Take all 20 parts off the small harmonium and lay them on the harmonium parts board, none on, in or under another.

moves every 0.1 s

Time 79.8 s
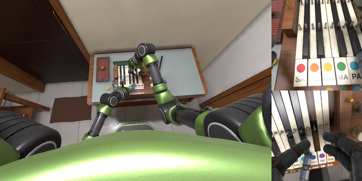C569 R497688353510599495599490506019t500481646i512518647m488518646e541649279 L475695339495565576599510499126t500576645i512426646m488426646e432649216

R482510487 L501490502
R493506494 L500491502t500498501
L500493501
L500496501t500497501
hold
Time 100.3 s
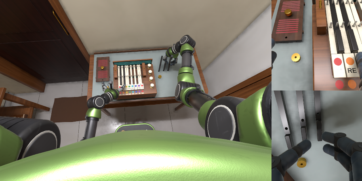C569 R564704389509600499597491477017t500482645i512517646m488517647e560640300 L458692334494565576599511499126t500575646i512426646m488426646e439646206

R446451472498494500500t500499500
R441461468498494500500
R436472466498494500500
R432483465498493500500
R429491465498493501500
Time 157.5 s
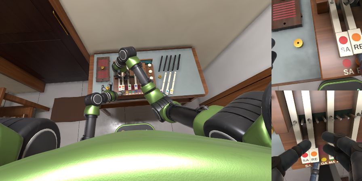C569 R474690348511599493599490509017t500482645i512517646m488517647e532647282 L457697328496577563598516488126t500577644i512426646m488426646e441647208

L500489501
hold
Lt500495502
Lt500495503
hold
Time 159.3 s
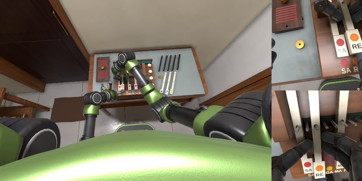C569 R472697348510599493599491510014t500485644i512517646m488517647e532647282 L457693328495577563598517487126t500575646i512426646m488426646e441647209

Rt500499502i500496500m500496500
Rt500502501m500495500
Rt500502501i500496500m500495500
Rt500498501i500498500m500495500
Rt500508497i500492497m500492497
Rt500518491i500484493m500484493
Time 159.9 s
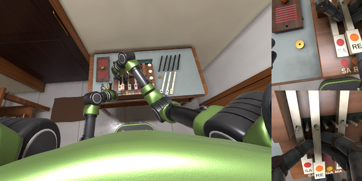C569 R472697348510599493599491510008t500487645i512513647m488512647e532647282 L457693328495577563598517487126t500575646i512426646m488426646e441647209

Rt500526484i500478489m500478488
Rt500525485i500479490m500479489
R501500499501500500500i500479490m500478489 L500498501t500494501
R502500498505500501500t500524487 L500497497
R503500498509500501500 L501495492
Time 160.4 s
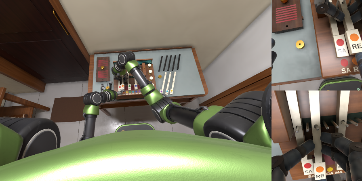C569 R472698348510599495599491509005t500489643i512512646m488512646e532647281 L457693328495577563598516487126t500573645i512426646m488426646e441647208

R503496498511500501500 L499492487
R503490498510500501500 L498490484t500498501
R502481499 L498492486t500503500
R502475500 L499495490t500505499
R501473500499500500500
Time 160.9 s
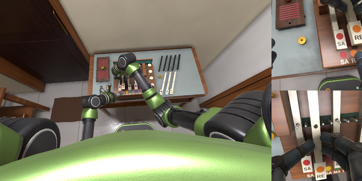C569 R473694348509599505599491509005t500489644i512512646m488512646e535649276 L456690323495577564598516488126t500573646i512426646m488426646e441645204

R500476500497501500500
R500483500
hold
R500495499
hold
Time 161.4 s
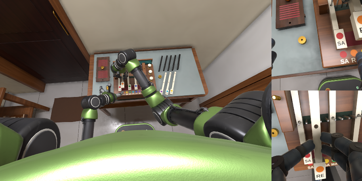C569 R473688348509600502599491508005t500489643i512512646m488512646e533648278 L456690323495577564598516488126t500575646i512426646m488426646e441645203

hold
R501499499
R503499499t500523488 L501498499500502501500t500496500i500505500m500505500
R515499499500501500500t500521489i500481491m500480490 L503493494498509508500t500488500i500512500m500513500
R530498499500503500500t500520490i500482492m500481491 L506487489496519516500i500512500m500512500
R550497500500505500500t500519490m500482491 L511483488495531525500t500489500i500511500m500511500
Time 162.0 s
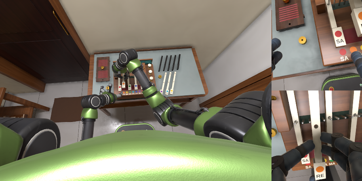C569 R476687348509600502599491507006t500489644i512512646m488512646e535649277 L457689322495577563596522481110t500565646i512437647m488437647e440645203

R565496501500507500500t500518491i500483493m500482492 L515483491495540531500t500489500i500511500m500512500
R575496501500508500500m500483492 L519486497499546534500t500489500i500511500m500512500
R579496501499509500500t500518492 L522490503502549535500t500490500i500511500m500512500
R580496499499509500500t500517492i500484493 L523492507505550535500t500490500i500511500m500512500
R580497498500509499500 L523493508507550535500t500489500i500512500m500512500
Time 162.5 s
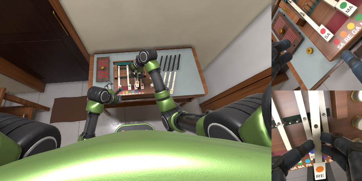C569 R500686349508600501600492498006t500489644i512512646m488512646e545652270 L463684321498577564559553439082t500551646i512451647m488452647e434649214

R579499498500509499500 L523493508508549536500t500489500i500512500m500512500
R578501498500509499500 L525494508509548537500t500489500i500512500m500512500
R579501498499509499500 L527494508510548537500t500488500i500512500m500512500
R580501498499509499500 L530496509509549537500t500488500i500510500m500505500
R581504499499508499500 L533496509507552537500t500494500i500505500m500505500
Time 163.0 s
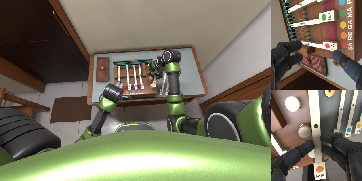C569 R533686348508600499599492485006t500489644i512512646m488512646e551653263 L473682325508569572474571435044t500532646i512470647m488471647e430651224

R580510500500508499500 L537497509504555539500t500497499
R577520502500506499500 L539498509500556541500t500491497i500507498m500509498
R573530502500505499500 L540498509496555543500t500496499i500503499m500502499
R567540503 L539499509491553544500t500491498i500507499m500505499
R562548503500502499500 L540499509488551544500t500503501i500498501m500498501
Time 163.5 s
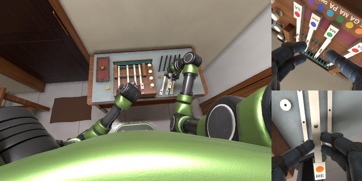C569 R562694349508600498597492477006t500489644i512512646m488512646e554653264 L488681329519577560409537481029t500523644i512476646m488476646e437654238

R556553501 L544500510486549540500m500498501
R551554499 L549501510485549535500
R538552498 L552504512483549529500
R524549497 L554507512481550524500
R511537497 L556510514479550520500
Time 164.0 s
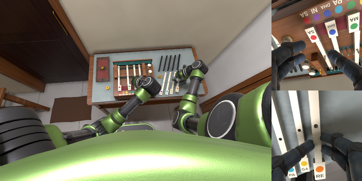C569 R580715350508600498597492476006t500489644i512512646m488512646e558652267 L507683333510594532409495541035t500527645i512474647m488475647e453652253

R503525497 L556512515478549517500
L550511514480544514500
R499505498 L542510512482537511500
L528508507488525506500
L515508503
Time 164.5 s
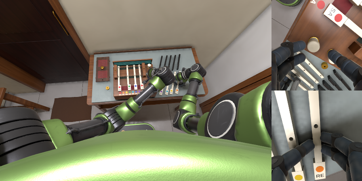C569 R581721349509600498597491476006t500489644i512512646m488512646e558652267 L524687337501600504443497582035t500527645i512474647m488475647e469646266

L506506500
hold
hold
L499500499
hold
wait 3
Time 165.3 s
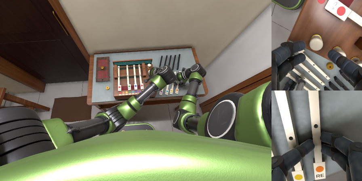C569 R581721349509600498597491476006t500489644i512512646m488512646e558652267 L527689338500600500450500587035t500527645i512474647m488475647e470646267

R498499499 L498499499
hold
hold
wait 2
Rt500509497i500492497m500491497 L497506497
Rt500501500i500499500m500499500 L496513496
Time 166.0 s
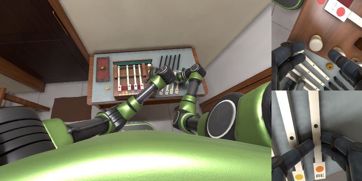C569 R581721349509600498597491476007t500488644i512513646m488512647e558652267 L526690337500600500450500587035t500527645i512474647m488475647e470646267

R498499498t500499500i500501500m500501500 L496518496
R498497498t500497500i500502500m500502500 L498518497
R498491498i500502499m500502499 L499514498
R499483498 L499510498
R500471498i500501500m500502500 L499505499
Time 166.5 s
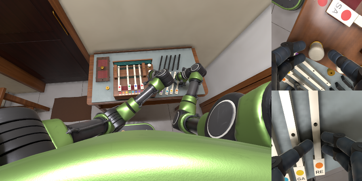C569 R581718348509600498597491476013t500485644i512516646m488515646e558652267 L526696337500600500450500587035t500527645i512474647m488475647e468647266

R500461498t500498500m500502500
R501457498t500498501i500501501
R501459498t500498501
R501471498t500498501
hold
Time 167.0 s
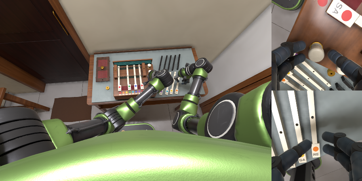C569 R581704348509600498597491476017t500483645i512517647m488517646e558652266 L526697337500600500450500587035t500527645i512474647m488475647e468647266

R500493499
hold
hold
hold
Lt500492500i500509500m500508500
Lt500489500i500512500m500512500
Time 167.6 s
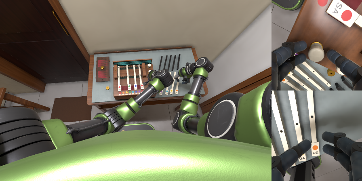C569 R581703348509600498597491476017t500482645i512517647m488517646e558652266 L526697337500600500450500587028t500523645i512478647m488478647e468647266

Lt500488500i500512500m500512500
Lt500497499i500503499m500503499
Lt500492496i500505497m500506497
Lt500484492i500510495m500512494
Lt500481491i500513495m500515494
Lt500484493i500510496m500512495
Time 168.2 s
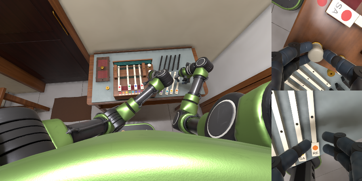C569 R581703348509600498597491476017t500482645i512517647m488517646e558652266 L526697337500600500450500587015t500517644i512485645m488484646e468647265

L499498498t500486495m500512496
L499496498t500488495i500508497m500510496
L499490498t500485495i500510497m500512496
L499481498t500483493i500511496m500514495
L499472498t500485494i500510496m500513495
L500467498t500488496i500509497m500511496
L500469498
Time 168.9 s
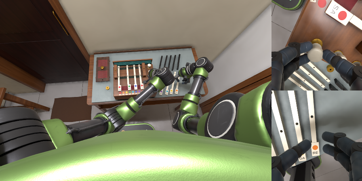C569 R581703348509600498597491476017t500482645i512517647m488517646e558652266 L526690337500600501450500587015t500516644i512485646m488483646e469647266

L499474499
L499483499t500488495
L499490499
hold
hold
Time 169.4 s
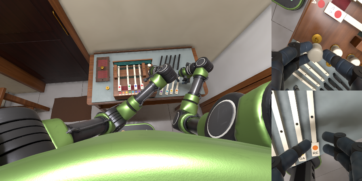C569 R581703348509600498597491476017t500482645i512517647m488517646e558652266 L526683336500600501450500587015t500517644i512485646m488483646e470646266

hold
hold
R488493499500499500500 L485500497
R475487499500497500500 L470500495
R459478499500495500500 L450501493
R448472500500494500500 L437502492
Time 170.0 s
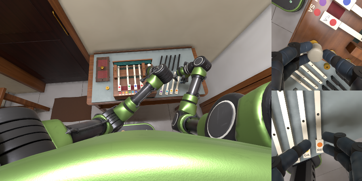C569 R577701348509600498597491478017t500482645i512517647m488517646e556653265 L521683336500600500450500587015t500517644i512485646m488483646e464648264

R441468500500493500500 L429503489
R438467500500492500500 L425502487
R435470501500492500500 L424502485
R432475501500492501500 L423501485500500501500m500512496
R429481502500491501500 L423500485t500486494i500510496m500513495
